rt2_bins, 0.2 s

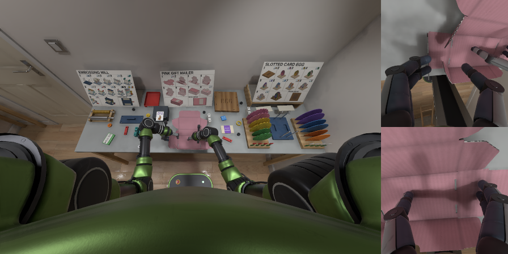R 433 -54 17, 17 -2 -98, -1 -100 2, 125, tips 0 -72 146, 12 70 147, -12 70 147. L 421 134 81, 0 -25 -97, -1 -97 25, 58, tips 0 42 146, 12 -33 146, -12 -33 146. Base. Head 0 64. Camera 91 0 951, 43 0 -90, 0 -100 0

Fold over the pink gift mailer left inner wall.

0 128 128 128 128 128 128 32 128 128 128 128 128 128 128 128 128 128 125 129 129 128 128 133 128 128 128 128 126 129 128 126 129 128 128 128 128 128
